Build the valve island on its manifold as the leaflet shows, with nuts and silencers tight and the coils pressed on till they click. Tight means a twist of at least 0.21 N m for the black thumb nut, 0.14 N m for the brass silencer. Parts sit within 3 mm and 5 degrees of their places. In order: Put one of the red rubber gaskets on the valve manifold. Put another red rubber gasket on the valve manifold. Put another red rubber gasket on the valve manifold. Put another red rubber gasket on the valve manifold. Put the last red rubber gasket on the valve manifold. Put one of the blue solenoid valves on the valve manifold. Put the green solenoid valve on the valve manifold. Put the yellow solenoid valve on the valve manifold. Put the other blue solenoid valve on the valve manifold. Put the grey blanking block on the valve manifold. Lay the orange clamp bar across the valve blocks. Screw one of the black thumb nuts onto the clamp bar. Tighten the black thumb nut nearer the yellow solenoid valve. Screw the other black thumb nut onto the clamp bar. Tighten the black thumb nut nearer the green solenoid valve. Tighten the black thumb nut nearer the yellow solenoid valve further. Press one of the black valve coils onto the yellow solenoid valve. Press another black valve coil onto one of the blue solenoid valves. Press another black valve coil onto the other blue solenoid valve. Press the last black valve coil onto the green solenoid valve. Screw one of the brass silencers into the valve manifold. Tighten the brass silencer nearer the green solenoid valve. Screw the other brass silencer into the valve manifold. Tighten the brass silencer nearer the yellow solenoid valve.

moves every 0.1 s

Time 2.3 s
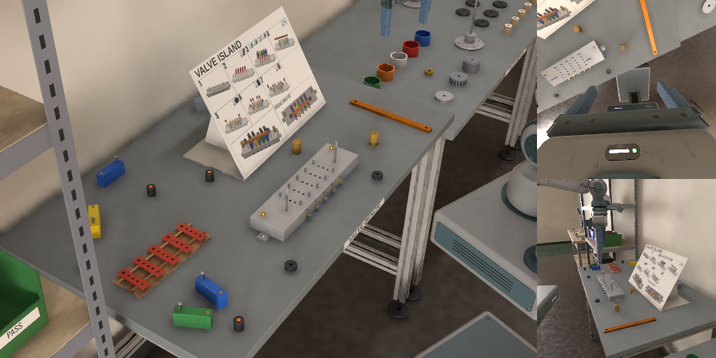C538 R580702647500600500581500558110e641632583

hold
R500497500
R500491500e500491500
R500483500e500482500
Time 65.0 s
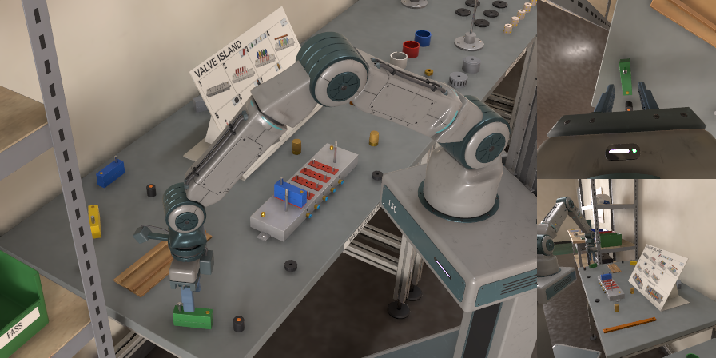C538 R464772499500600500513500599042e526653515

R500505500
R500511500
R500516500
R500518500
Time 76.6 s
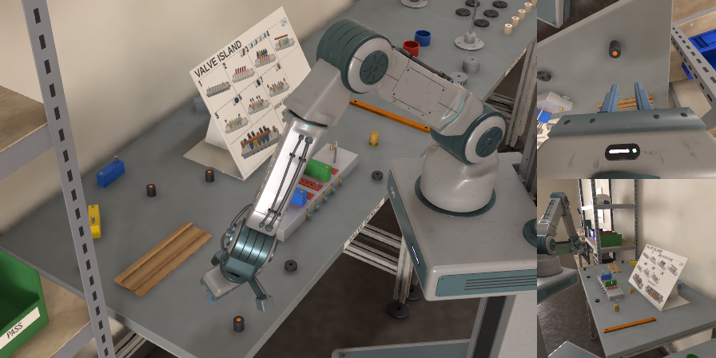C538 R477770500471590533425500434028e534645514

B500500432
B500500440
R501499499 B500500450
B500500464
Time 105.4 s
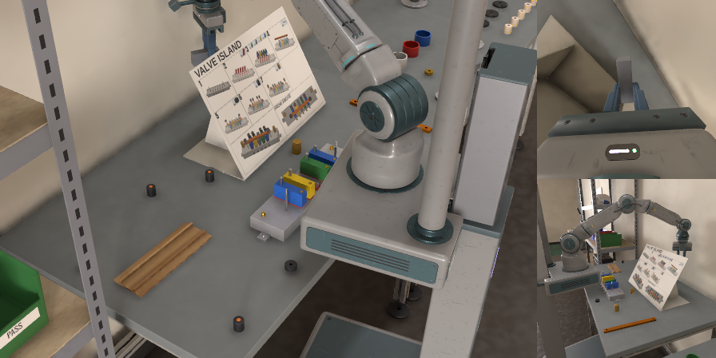C538 R462743699500600500460500591021e513657634

R505442496
R509442494
R513442491
R515446490e513474482
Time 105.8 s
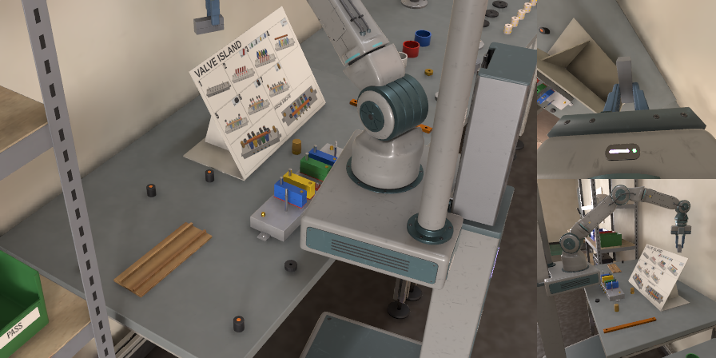C538 R465721696500600500460500591021e518645628

R513456491
R509467493
R505482497
hold
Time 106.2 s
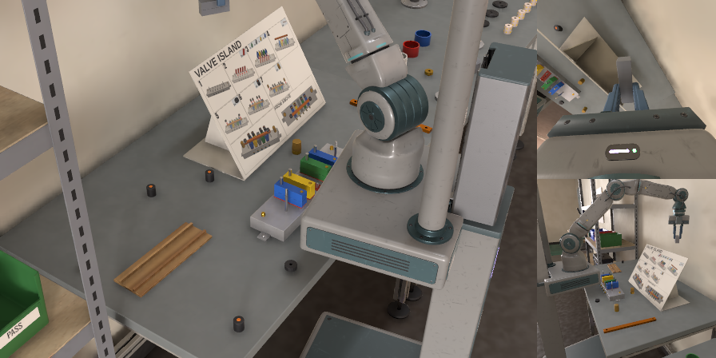C538 R470707693500600500460500591021e522639623

hold
hold
hold
B494500502
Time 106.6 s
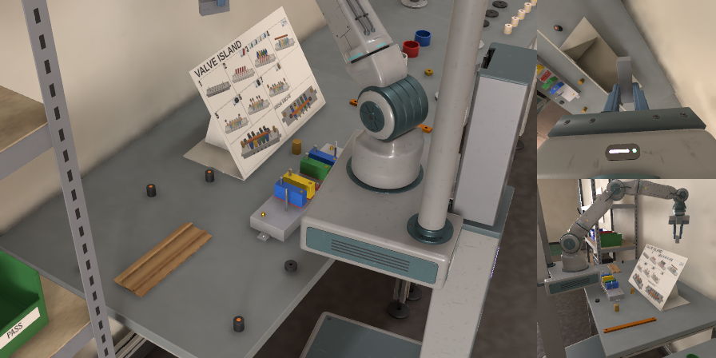C538 R469707694500600500460500591021e522639623

B483500506
B471500510
B460499515
B450499518
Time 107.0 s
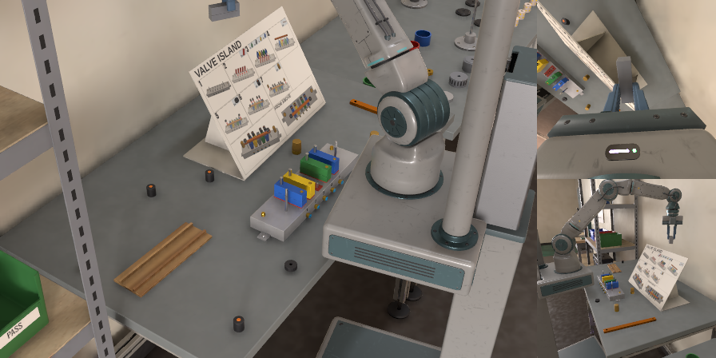C538 R477707685500600500456500590021e530639617

B443499520
B438499520
R501499499 B435499523
B434498523
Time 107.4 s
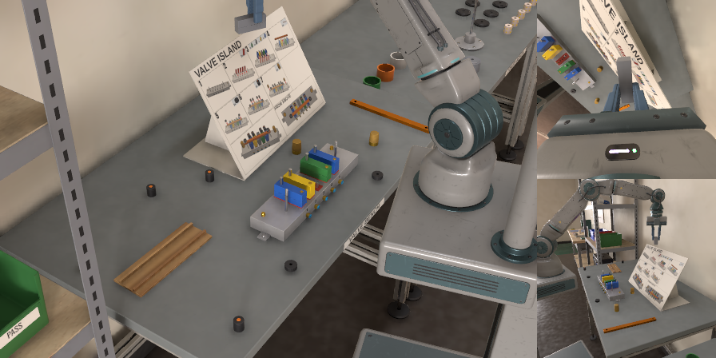C538 R495707668500600500451500587021e551639604

B435499523
B440499520
B447499517
R499500501 B455499516
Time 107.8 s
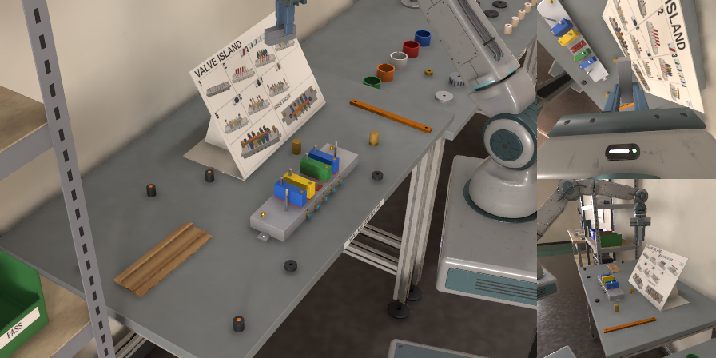C538 R512707653500600500446500584021e573639593

B465499512
B476500507
B488500502
hold
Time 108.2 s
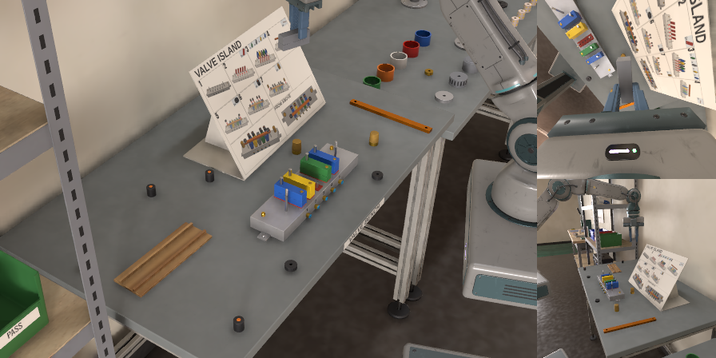C538 R519707648500600500444500583021e582639588

hold
R499500500
hold
hold
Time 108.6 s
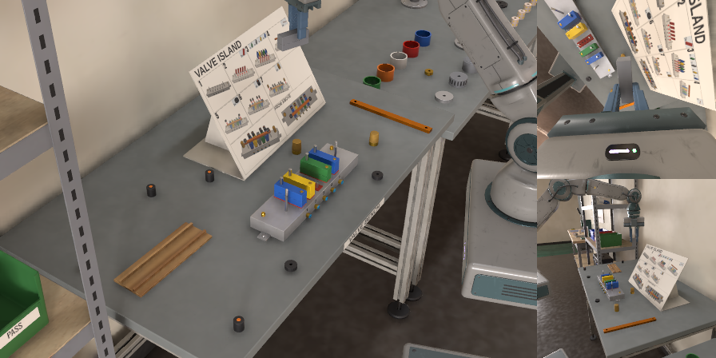C538 R518707649500600500444500583021e582639589

hold
R502510490500507500500
R504522480500514500500
R506534469500521500500
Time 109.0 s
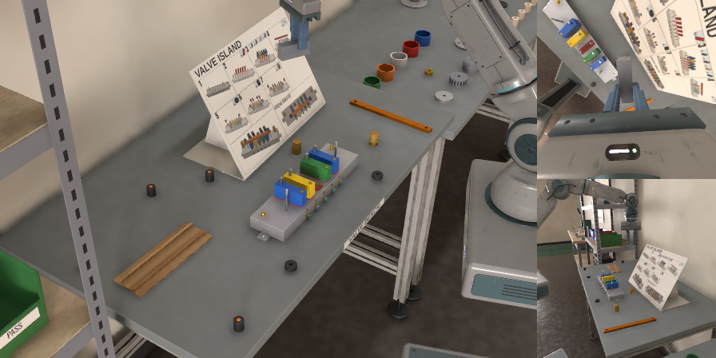C538 R519713643500600500456500590021e582637586

R508543462500526500500
R509547458500529500500
R509547457500530500500
R508547457500530500500
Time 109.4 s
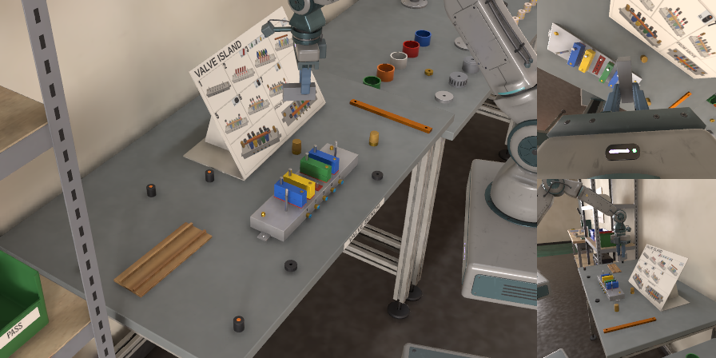C538 R523734625500600500498500600021e582632576

R508547457500529500500
R509547458500529500500
R509547459500529500500
R507546462499527500500
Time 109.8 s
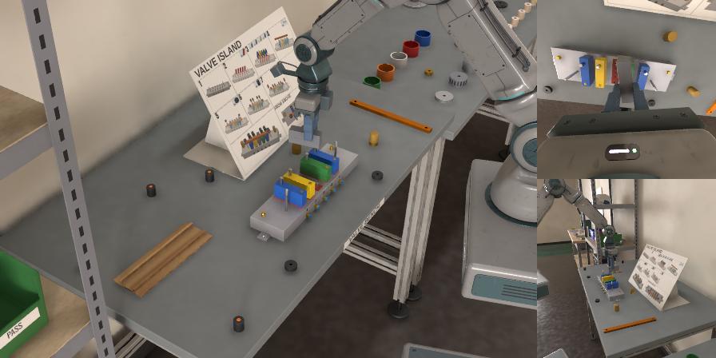C538 R526752609500600501535499594021e576633568

R506543469500522500500
R504533481500513500500
R502522491500506500500
R501512498
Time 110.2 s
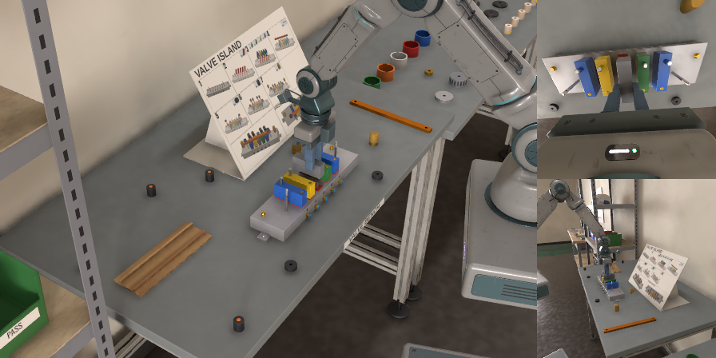C538 R528767600501600501555499583021e569638566

R500506500
R500502500
hold
R500500500
R500500500
hold
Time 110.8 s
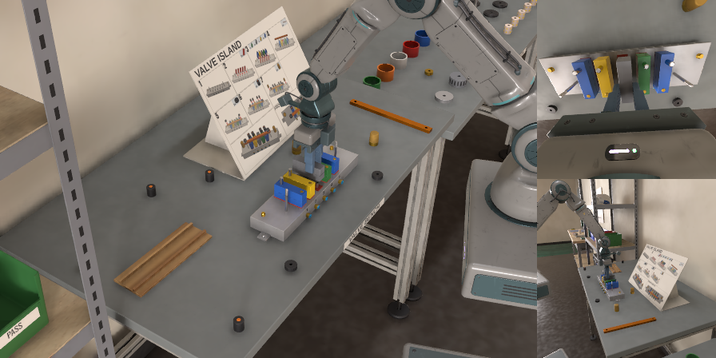C538 R528768600501600500555499583021e569639566

hold
R499501499
R499502497500499501500
R499502497
R500501499
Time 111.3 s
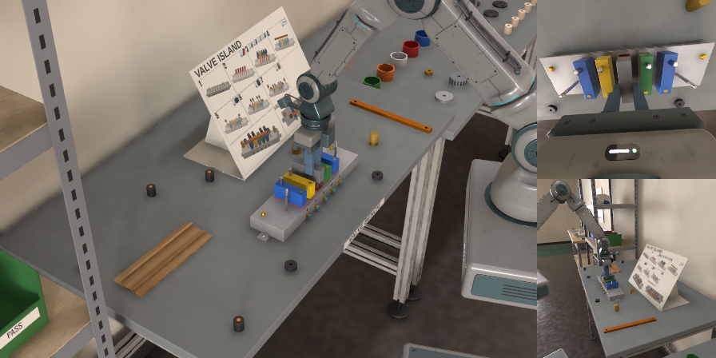C538 R527769599500600500554500584021e568639567

R500501500
hold
hold
hold
R500500501
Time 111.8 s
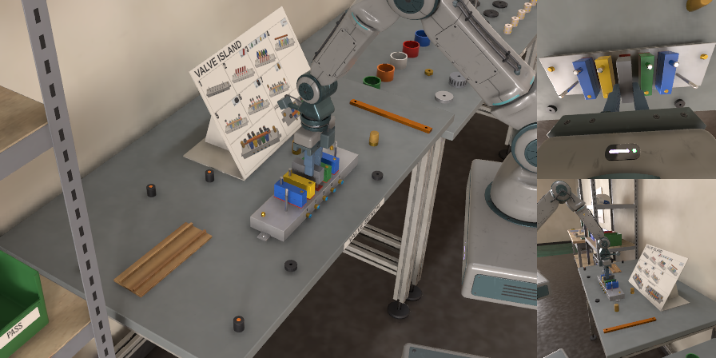C538 R527770599500600500554500584021e568640567

R500501501
R500504501
R500508500
R500511500
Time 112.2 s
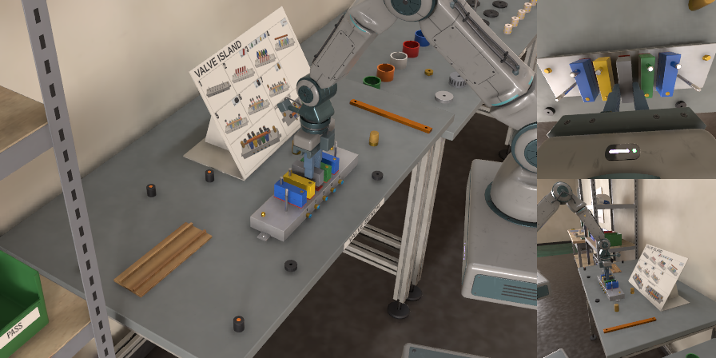C538 R527772599500600500554500584021e567641567

R500511500
R500507500
hold
hold
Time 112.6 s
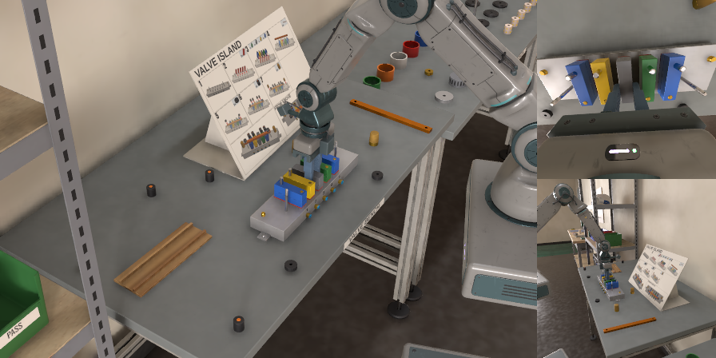C538 R527774599500600500554500584021e566643568

R500502500500500500510
R500502500500500500507
R500501500
hold
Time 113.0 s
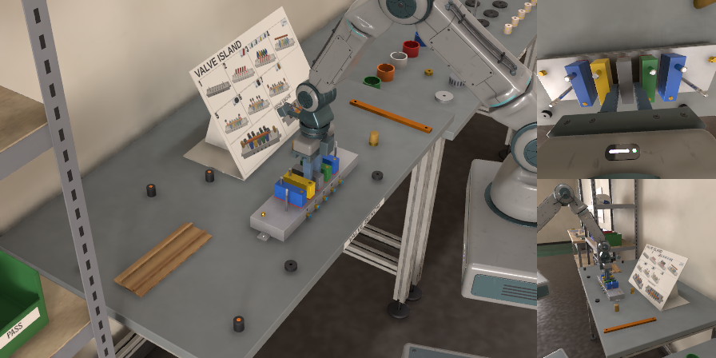C538 R527775599500600500554500584028e566643569

hold
hold
R500487500
R502473502
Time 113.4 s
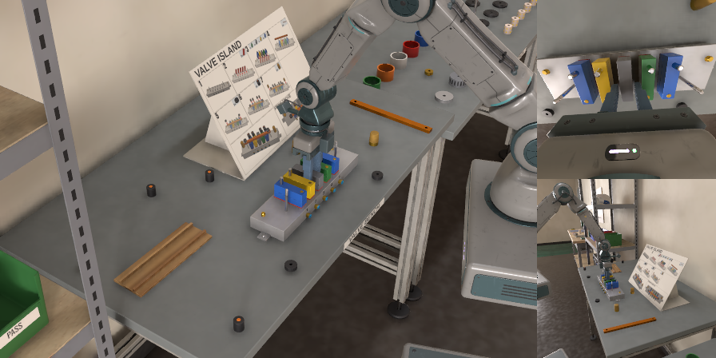C538 R527773600500600500554500584028e567642568

R507464507
R513466516
R523478528499501499500
R532492538499501499510
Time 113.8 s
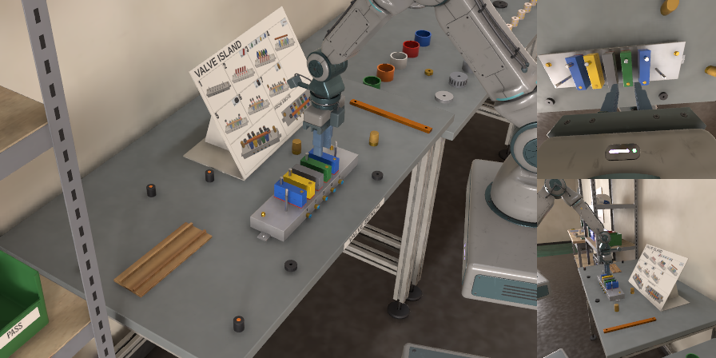C538 R533760606500600500555500584028e575634568

R537501544500501500500e513499523
R539506546
R540508546500501500500
R540508547
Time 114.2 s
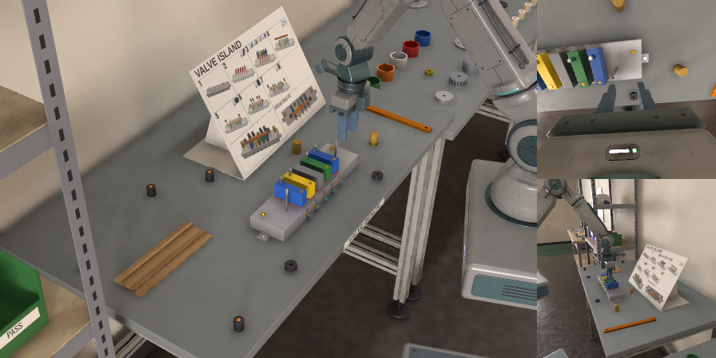C538 R549762625500600500556500583038e581635580

R540507547
R540507546501501500500
R540508546
R539508547500501499500
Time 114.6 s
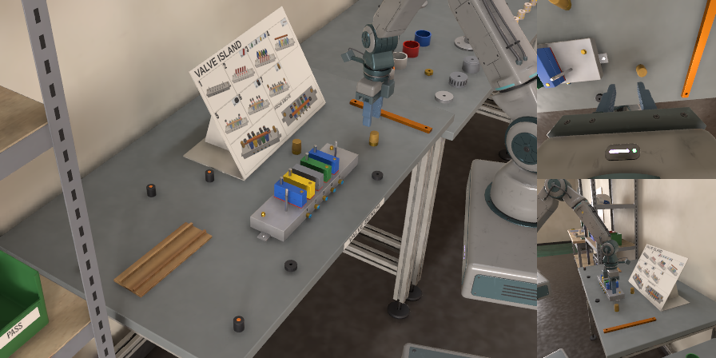C538 R569765648500600500557500582038e588638594

R540508547500501499500
R540507547
R540507546501501500500
R538509545
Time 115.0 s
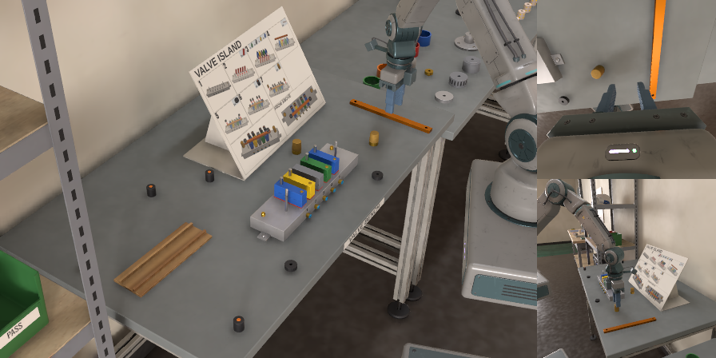C538 R586769668500600500558500581038e597645607

R533516539500501500500
R527523531
R516525518
R506522507
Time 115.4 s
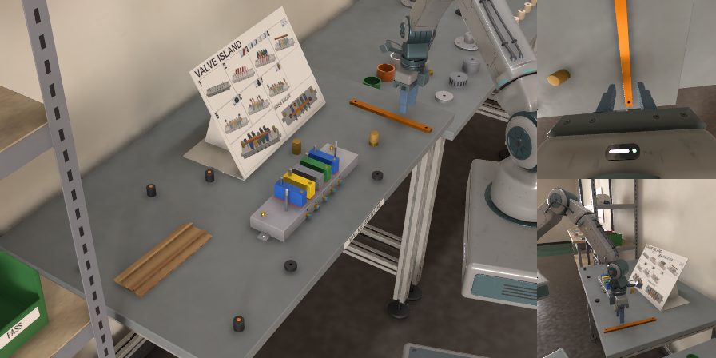C538 R595778679500600499559500581038e602655618

R500514501
R500507500
hold
R500501500
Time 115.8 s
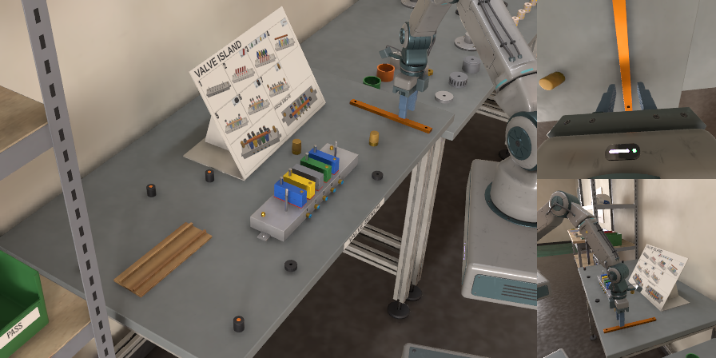C538 R595781679500600500559500581038e602657620

hold
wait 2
R501505499
R501510499500501500500
R501514499
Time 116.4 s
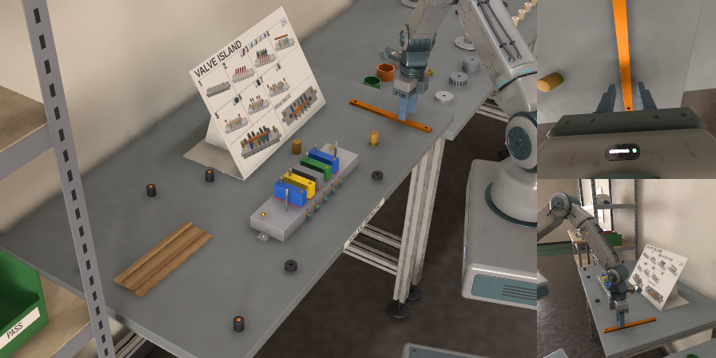C538 R596783679500600500559500581038e602659621

R500514500
R500510500
R500504500
hold
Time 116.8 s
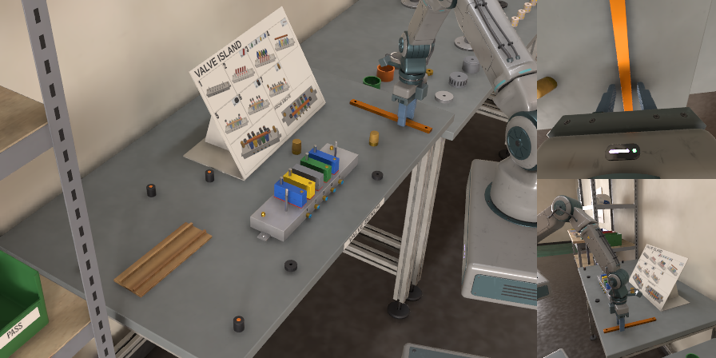C538 R595787679500600500559500581038e602662622

hold
R500500500500500500462
hold
hold
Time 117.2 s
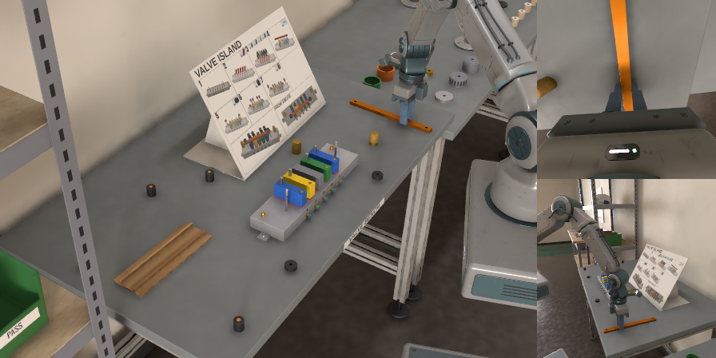C538 R596787679500600500559500581017e602662622

hold
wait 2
R499491497500499500500
R495482493500496500500
R484477482501488500500
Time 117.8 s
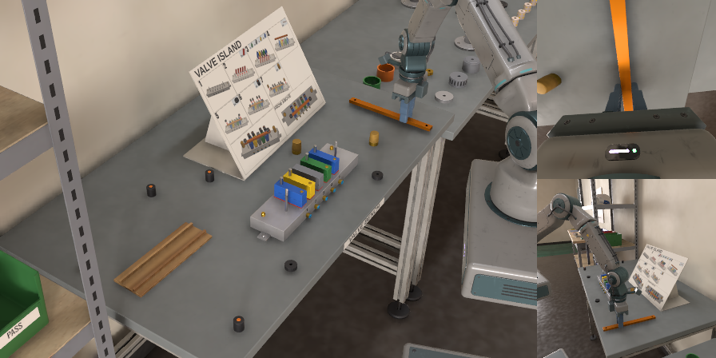C538 R595784677500600500557500582017e602658620

R473477471500480500500
R465477462500474500500
R463478458500472500500
R461479456500471500500e487475471
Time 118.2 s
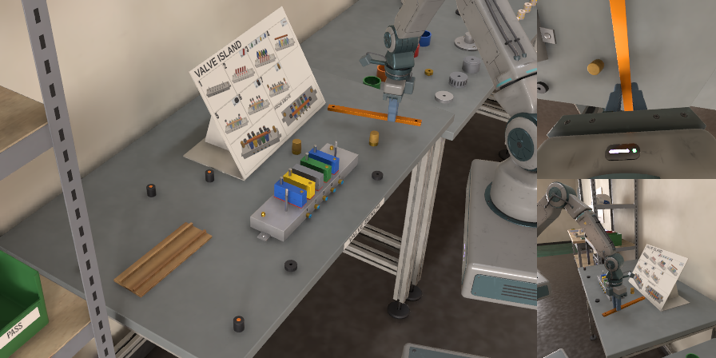C538 R581774663500600501525499597017e598647610

R461479456499471500500e488478471
R461480456499470500500
R462480456500471500500
R461479456500471500500
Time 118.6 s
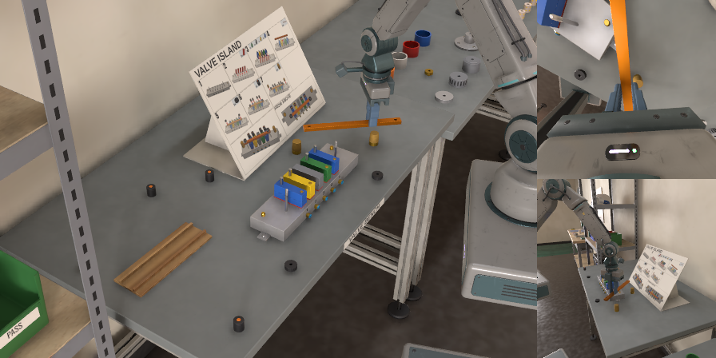C538 R565766644500600501481500598017e594638597

R461479456499471500500
R461479457499471500500
R461480457500471501500
R462481457500471501500
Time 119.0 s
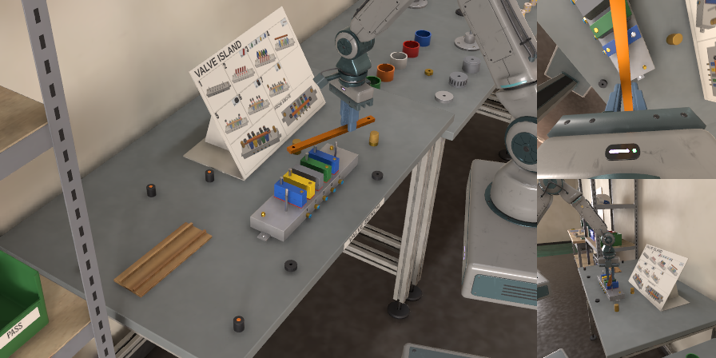C538 R550758628501600500446500584017e591632587

R464485459499473500500
R471496467499478500500
R479508477500485500500
R489517488500492500500
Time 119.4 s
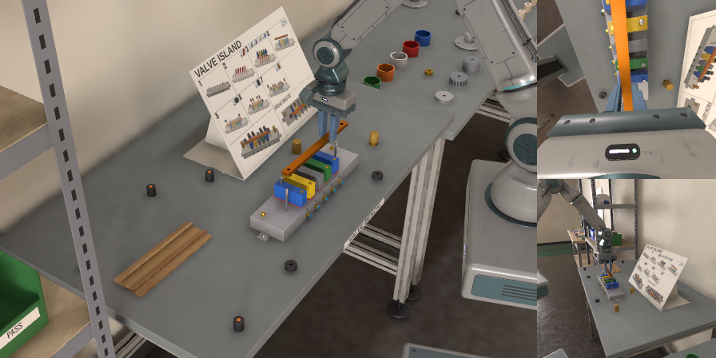C538 R535755611501600500418500557017e587631582

R496519496500497501500
R500514500
R500506500
R500502500
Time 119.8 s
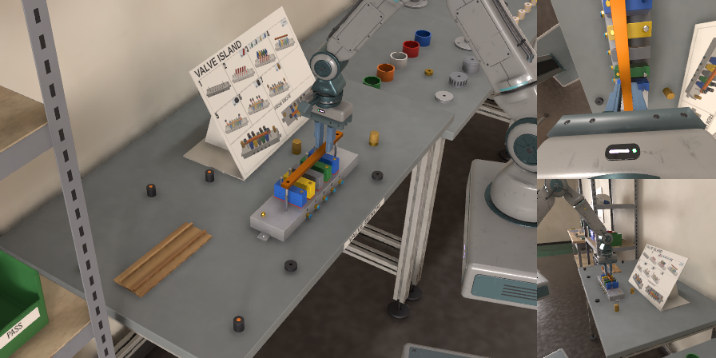C538 R534761610500600500417500555017e584634584

hold
hold
hold
hold
R499502499
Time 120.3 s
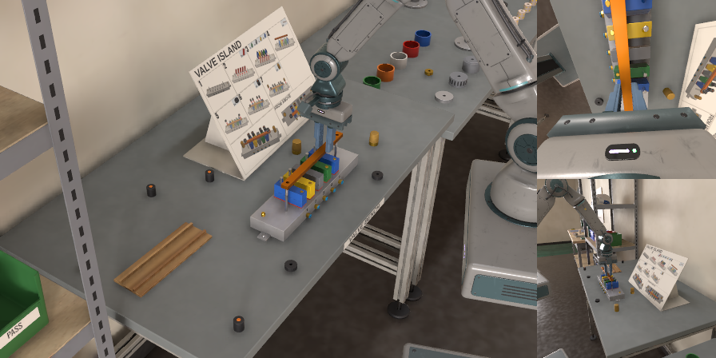C538 R534761610500600500417500555017e584634584

R499505499499500500500
R499507500
R500509500
R500511500
